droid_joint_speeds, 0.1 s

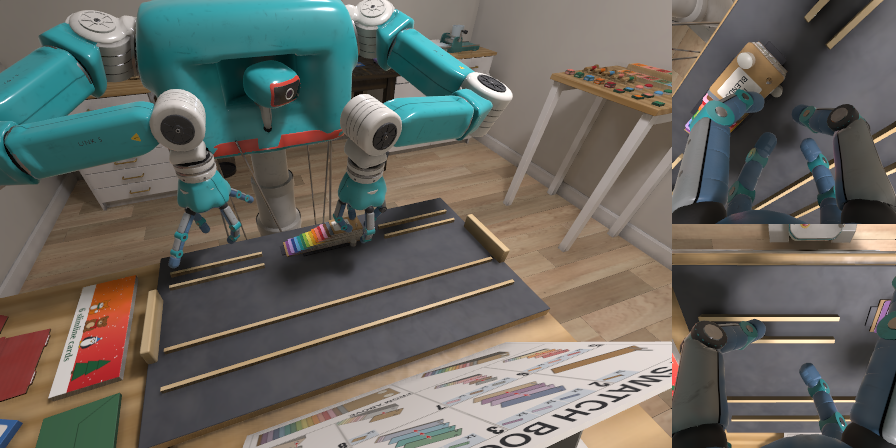R joints 66 46 -64 124 79 -96 44, 345 -143 103, 0 0 -100, 71 71 0, 45, tips 0 -29 123, 96 0 108, 0 29 123, -96 0 108. L joints 65 36 -59 104 -99 101 167, 395 116 92, -12 0 -99, 0 100 0, 23, tips 0 18 123, 31 0 126, 0 -18 123, -31 0 126. Torso joints 480. Base. Camera 825 -70 495, -72 23 -65, 31 95 -1

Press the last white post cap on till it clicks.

[0.00, 0.00, 0.00, 0.00, 0.00, 0.00, 0.00, 0.64, 0.000, 0.000, 0.000, 0.000, 0.000, 0.000, 0.000, 0.000, 0.000, 0.000, 0.000, 0.000, -0.01, 0.00, -0.01, -0.01, -0.01, -0.01, -0.01, 0.81, 0.000, 0.000, 0.000, 0.013, 0.000, 0.003, 0.000, 0.000, 0.000, -0.013, 0.000, 0.003, 0.000, 0.000, 0.000, 0.00]
